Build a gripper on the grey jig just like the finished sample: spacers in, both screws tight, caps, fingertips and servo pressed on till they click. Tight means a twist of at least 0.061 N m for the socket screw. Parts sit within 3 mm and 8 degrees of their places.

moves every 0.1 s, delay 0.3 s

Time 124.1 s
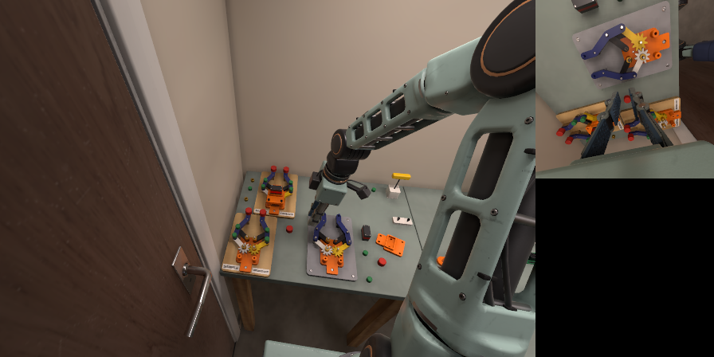C547 R533657362484599502485500401021e561520306

R469498522501501501500
R469498522501502501500
R470499522500502500505
R470499522500501500500
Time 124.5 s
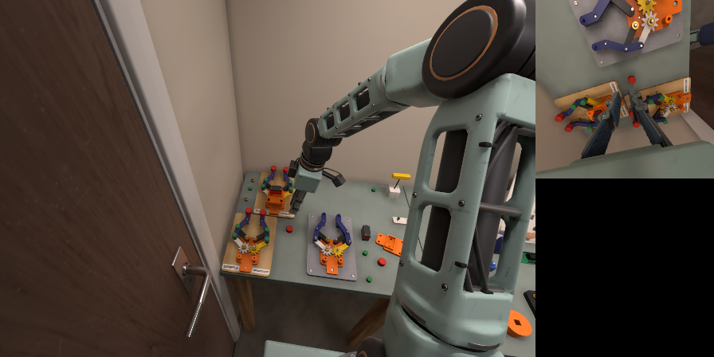C547 R520656371484599502483500401019e554524313

R469498522
R470498521501501501497
R469498522501502501500
R470499522
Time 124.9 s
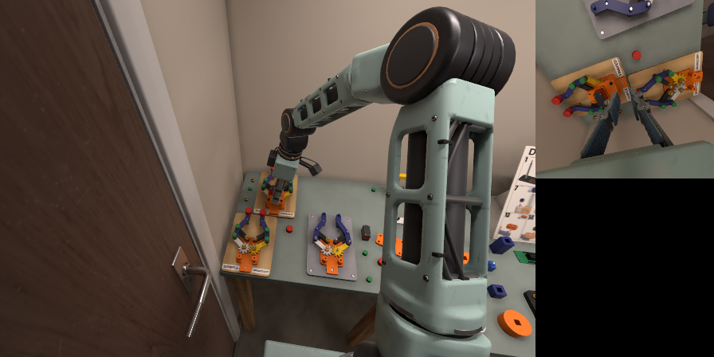C547 R508655380484599502481499402024e546529319

R471503521501501500500
R475513517
R482524511
R488532507
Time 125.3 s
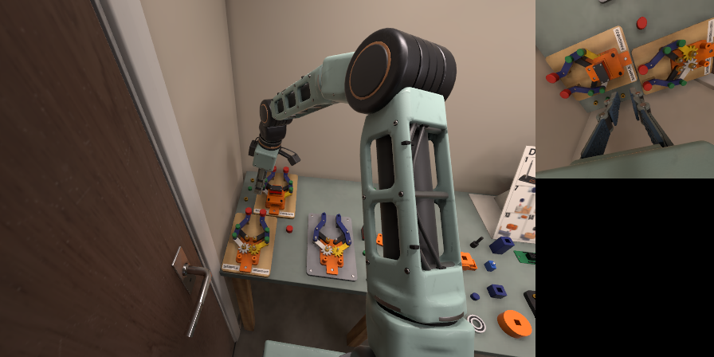C547 R493655390483599503479499402024e539535325

R492534503
R495530500
R496524500
R497518501
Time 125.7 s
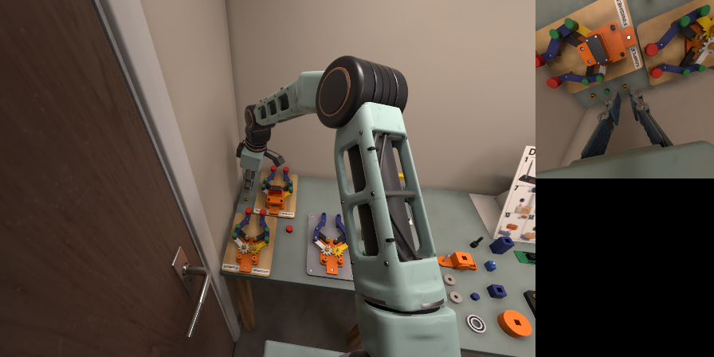C547 R484664396484599503479500402021e532545331

R498513501
R499507500
hold
hold
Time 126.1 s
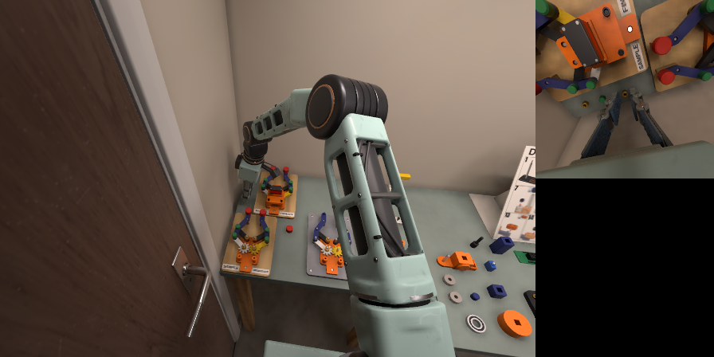C547 R482675396483599503479500402021e530552334

hold
hold
R500500500500501500487
hold
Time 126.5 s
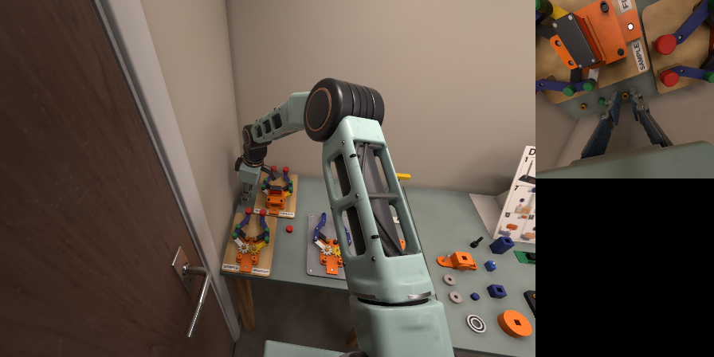C547 R482677396483599504479500402021e529553334

hold
hold
hold
hold
hold
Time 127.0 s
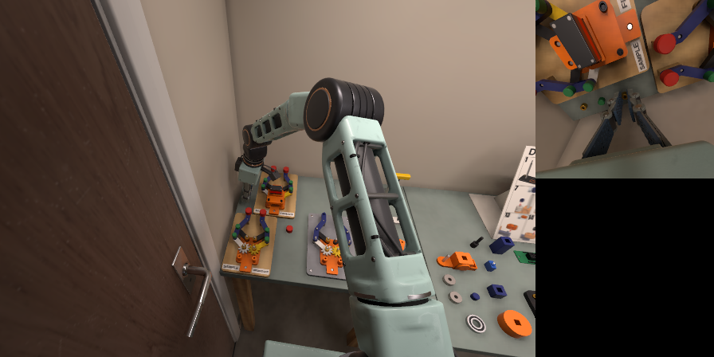C547 R482677396483599504478500402013e529553334

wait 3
R501494500
R502486500
R504477499
R505471498
R505465499
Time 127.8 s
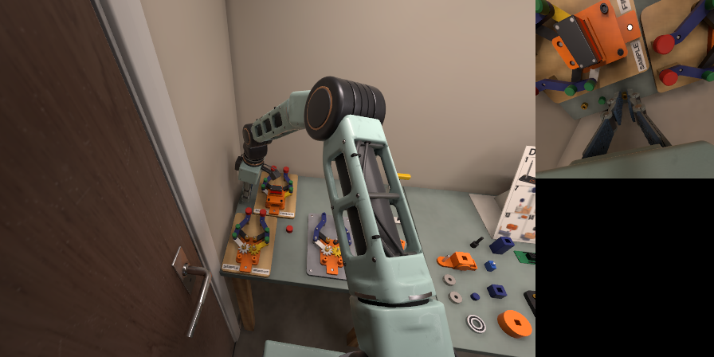C547 R482675396483599504478500402012e529552334

R507464497
R513469492499499500500
R521476486
R527489480
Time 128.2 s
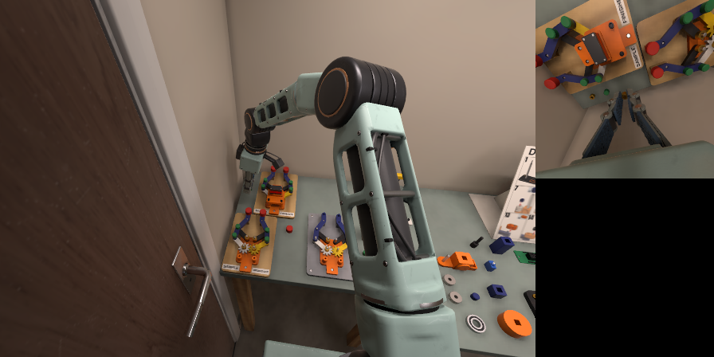C547 R484662395483598505478501402012e532544330

R530499477499499500500
R531503475499498500500
R531503476
R531503476500499500500
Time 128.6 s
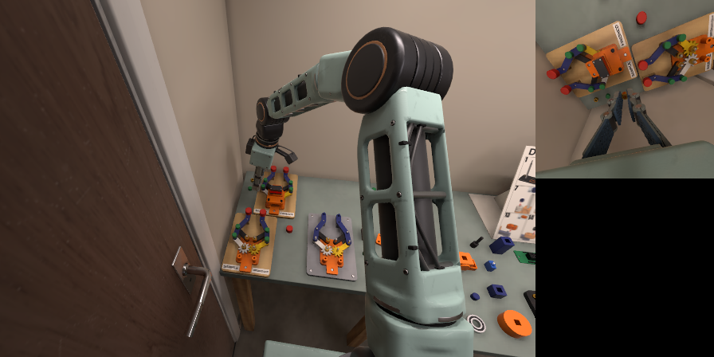C547 R494653389483598504479500402012e538534324

R531503477e514487486
R531503476499499500500
R531503475499498500500
R531503476
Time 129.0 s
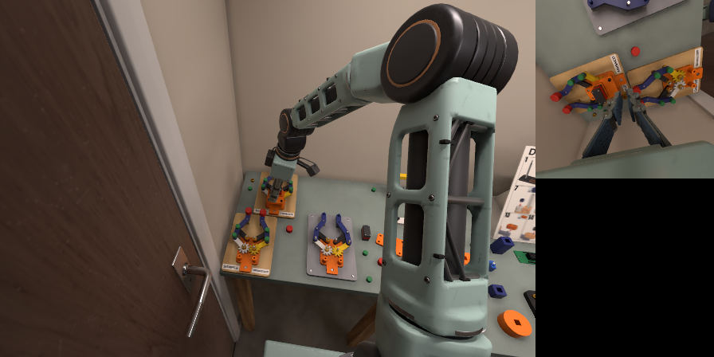C547 R506655380483598504481500402012e547527318

R531503476
R531503476500499499500
R532503475499498499500
R531503475
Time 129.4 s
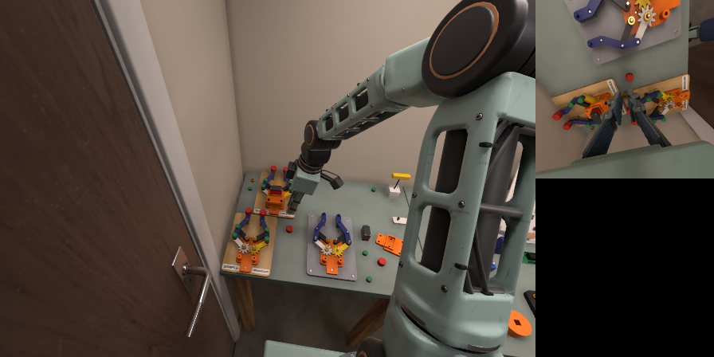C547 R519656369482598503482500402012e554522311

R530503476499499500500
R531503477500499500500
R532503476500499500500
R531503476500499500500
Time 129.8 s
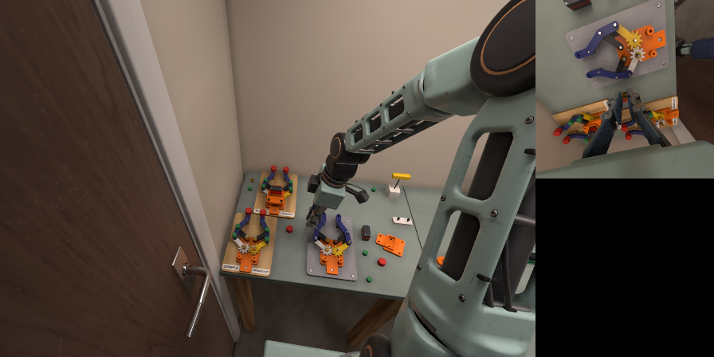C547 R535658357483598502484500401012e561519305

R528504477
R522508483499499499500
R515513489
R507515494
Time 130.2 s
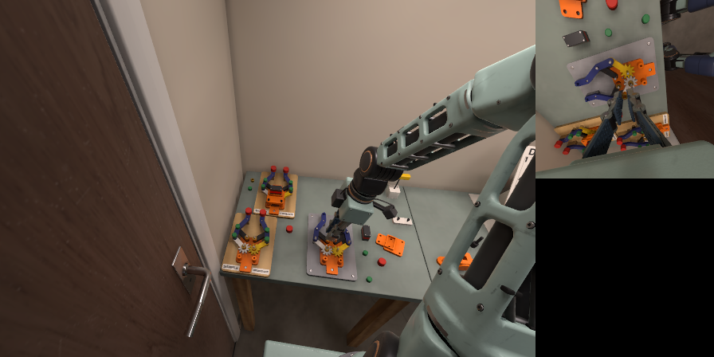C547 R549659347482598503486500401012e569517298

R502512498
R500507500
R500502500
hold
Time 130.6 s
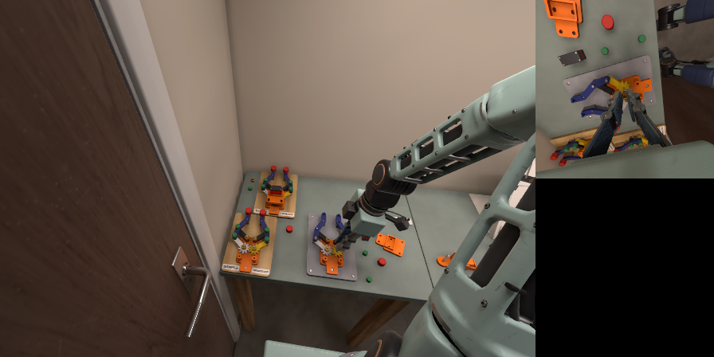C547 R554664343483599502487499401012e574519297

hold
hold
hold
R500501500
R500502501
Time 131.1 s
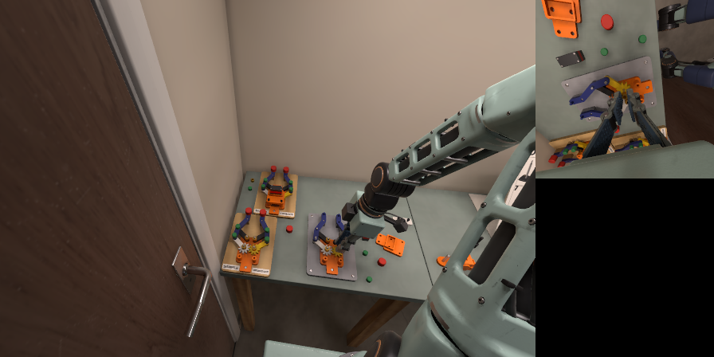C547 R554665343483599502486500401012e574520299

R500503501
R500503500
R500504500
R500505500
R500505500
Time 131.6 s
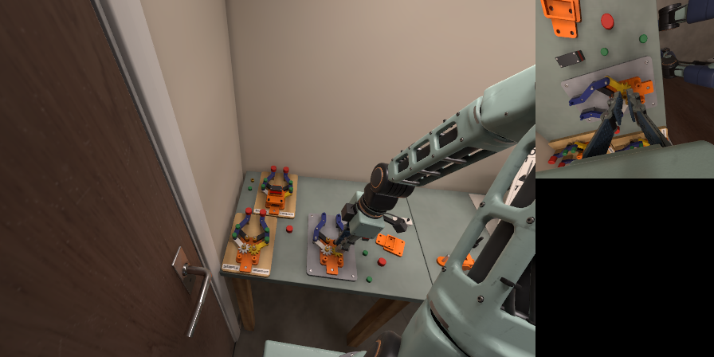C547 R554666343483599502486499401012e574520299

R500504500
R500504500
R500504500
R500503500
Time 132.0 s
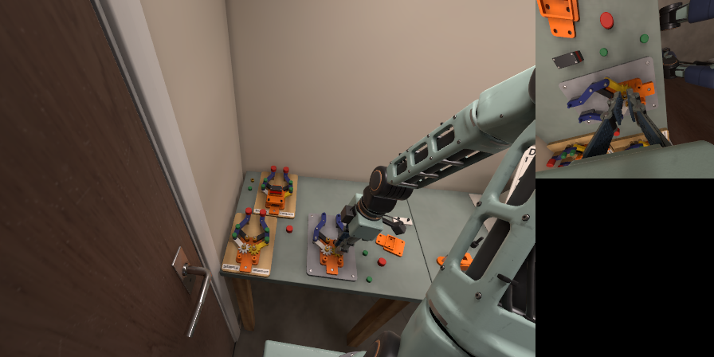C547 R554668343483599502486499401012e574521301

R500502500
R501502500
hold
hold
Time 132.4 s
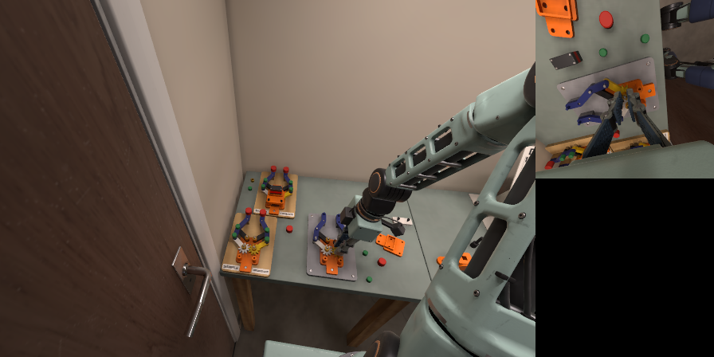C547 R554670343483599502487499401012e575522302

R500500500
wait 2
R500500500500500501515
R500500500500500501505
R500500500
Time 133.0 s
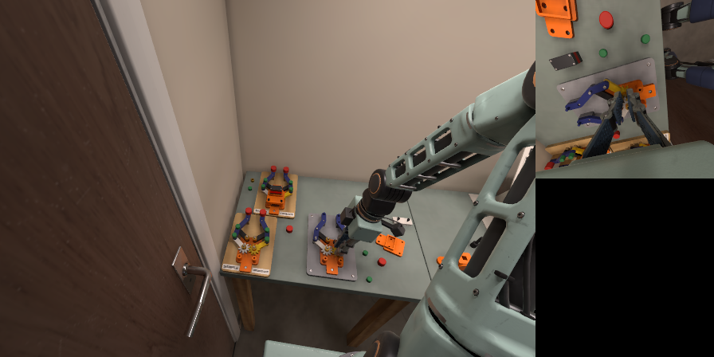C547 R554670343483599502486500401012e575523302

hold
hold
hold
R500494500
R500486500
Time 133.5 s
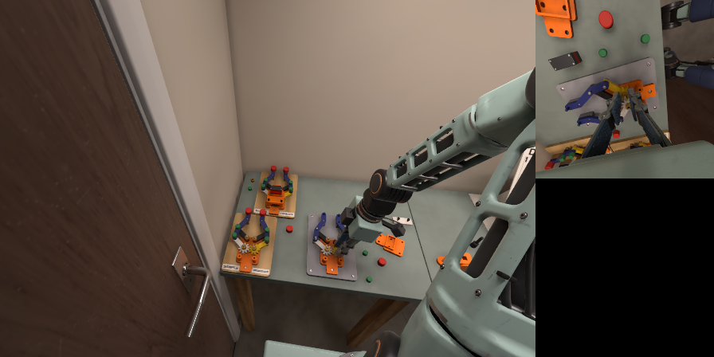C547 R554670343482598502486499401017e576523302

R500478500
R499474501
R493473508500501500500
R486476516500503500500
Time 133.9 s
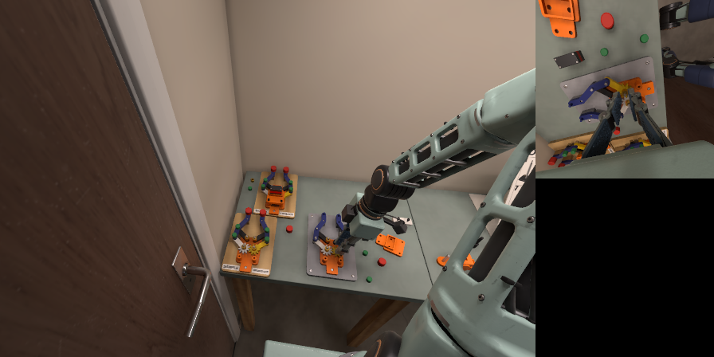C547 R554666343483598502486500401018e575521300

R480485523500505500500
R477494528500505501504
R475499529500506501500
R475499529500506501500
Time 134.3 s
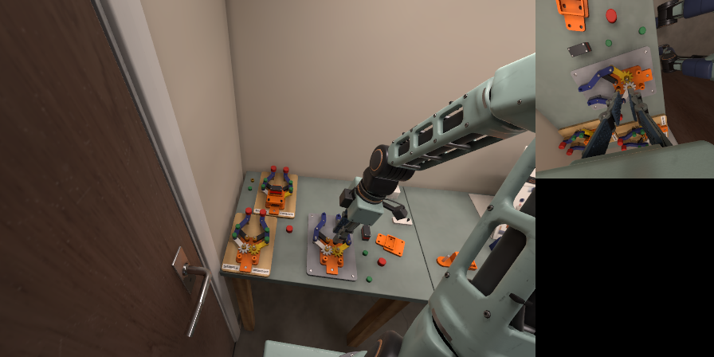C547 R550655348483599503483500401018e571515294

R475499528500506500497
R475499529501506500500
R476499528501506500500
R476498527501506501500
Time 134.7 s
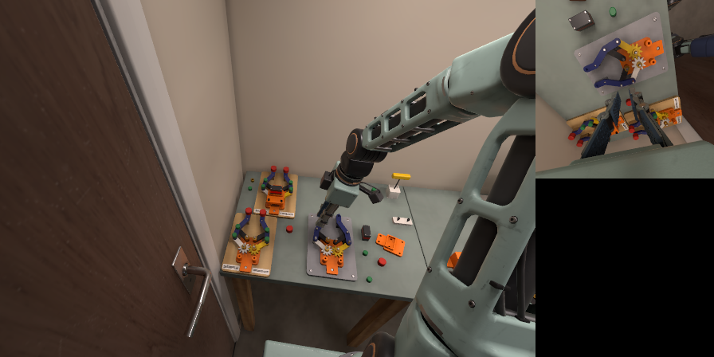C547 R541654358482598504476499403022e565518301

R475498528501506501500
R475499530501506500500
R475498530501505500500
R476498529501505501500
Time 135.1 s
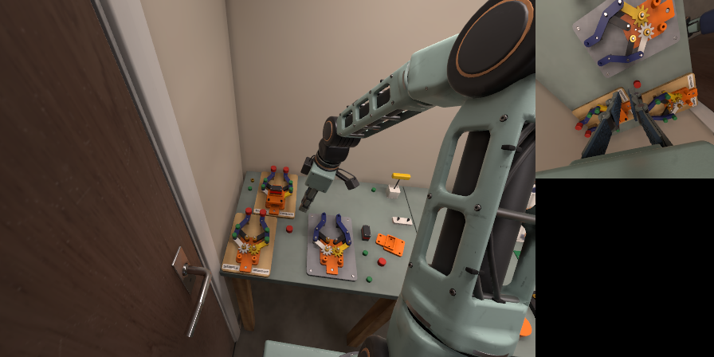C547 R530654370482598506467499406019e559521308

R477499528501506501500
R476499528500506500505
R475499528500506500500
R475499529501506501500
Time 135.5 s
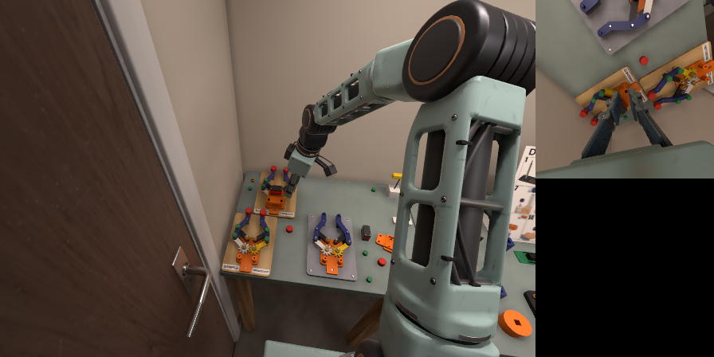C547 R519653383482598507459500409019e552526316

R476499529501506501497
R477498529501506500500
R475498529501506500500
R475499528501506500500
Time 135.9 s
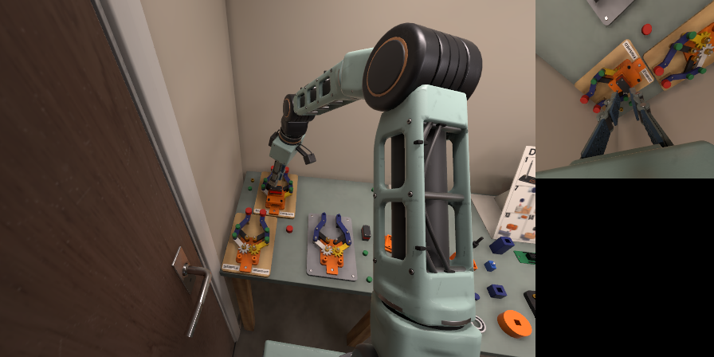C547 R507653397483598509450499413024e544532322

R476502528501506501500
R477508527501505501500
R483519519501503500500
R488529512
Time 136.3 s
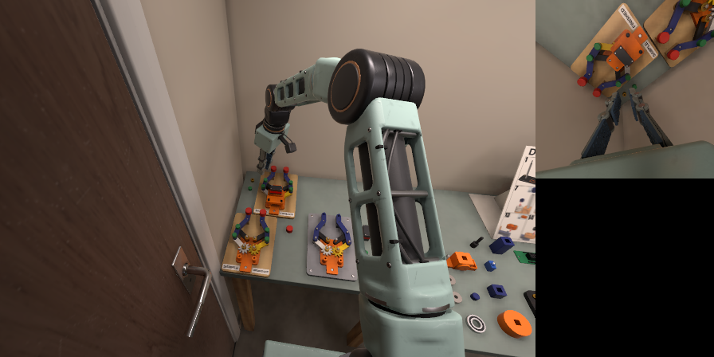C547 R497652408483598510443499418021e536541328

R492534507
R494535505
R495531504
R495525503
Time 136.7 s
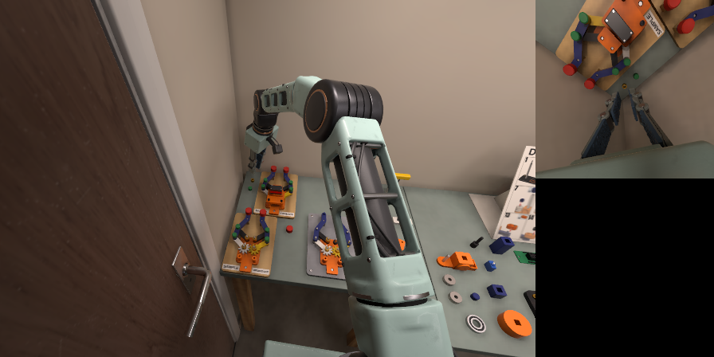C547 R489660416484598511439499420021e529553334

R496518502
R498513501
R500506502
R500502501
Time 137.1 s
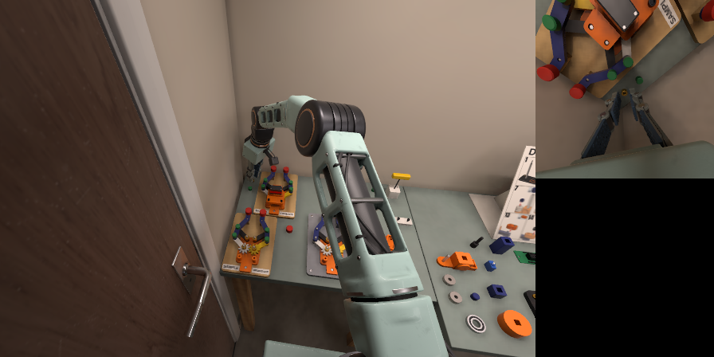C547 R486674418483598512440499420021e526563338

hold
hold
hold
R500500500500501500487
hold
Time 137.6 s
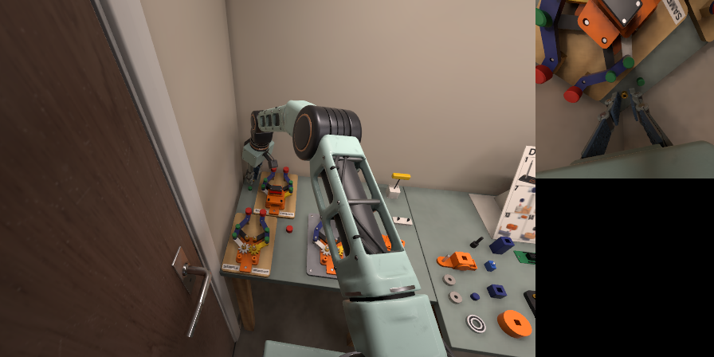C547 R486676419483598512439500420021e526566338

hold
hold
hold
hold
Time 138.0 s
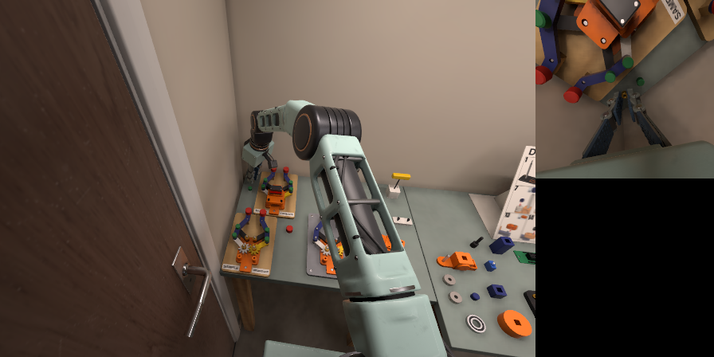C547 R486676419484598512439500421013e525566338

R500500500500499500504
hold
hold
hold
hold
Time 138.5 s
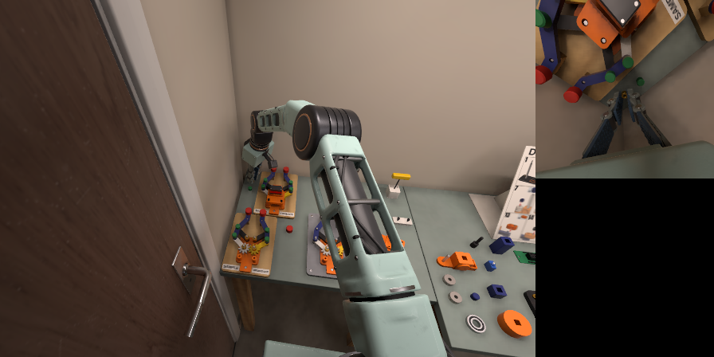C547 R486676419483598512439500421012e525566338

hold
R501494499
R503487498
R504478498
R505473496
R505468495
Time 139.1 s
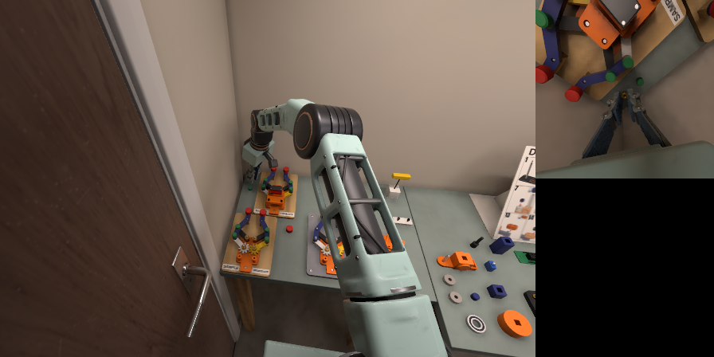C547 R486675418483598512439500420012e526565338

R506465495
R508464494
R510466492
R515477485500497500500
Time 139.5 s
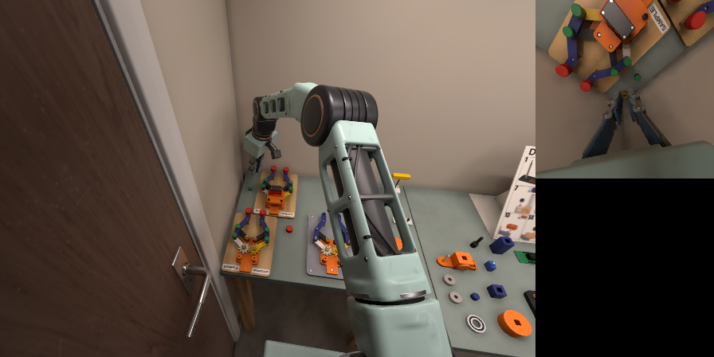C547 R488662417483598513439500420012e528556335

R521487478500495500500
R525497474499494500500
R526502473499494500500
R526504473499494500500
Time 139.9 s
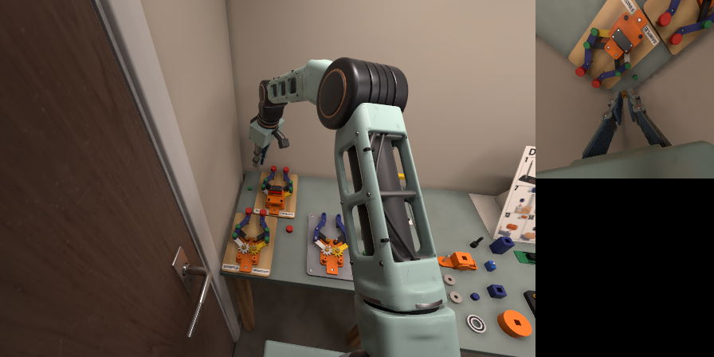C547 R494650412483598513442501419012e532544330

R526503473499494500500
R526503473499494500500
R526503473500493500500
R525503473500493500500
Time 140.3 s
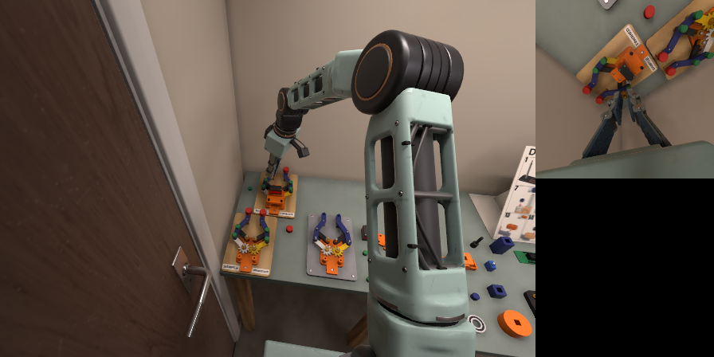C547 R504651402482598511448500415012e541534324

R525504472499494500500
R525503473499494500500
R526503473499494500500
R526503473499494500500
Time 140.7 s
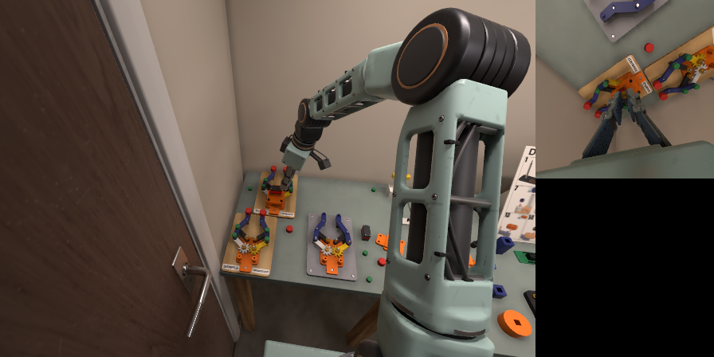C547 R517652389481598510458501409012e550528318

R526503474499494500500
R526503473500493499500
R525503474500494500500
R525503474499494500500
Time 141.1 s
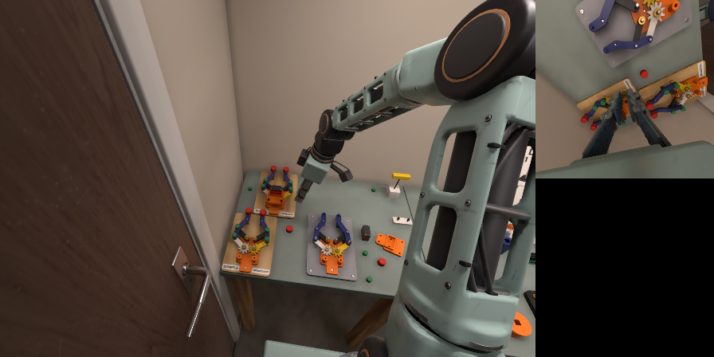C547 R528653377480598507466500406012e558524312

R526504473499494500500
R526504473499494500500
R525504473500494500500
R525505474500494500500
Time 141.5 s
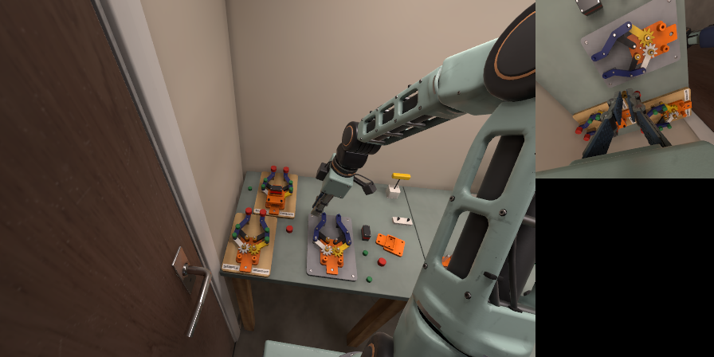C547 R538655367480598506474500403012e566521305

R524508476499494500500
R516514484499496500500
R507519492
R502518498
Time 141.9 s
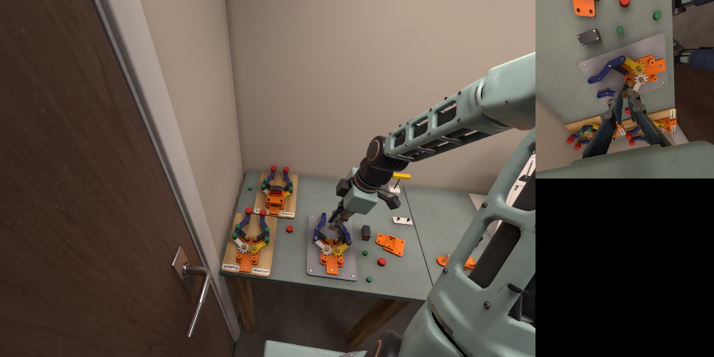C547 R551657354479598504484500401012e573519298

R501513500
R501506500
hold
R500500500
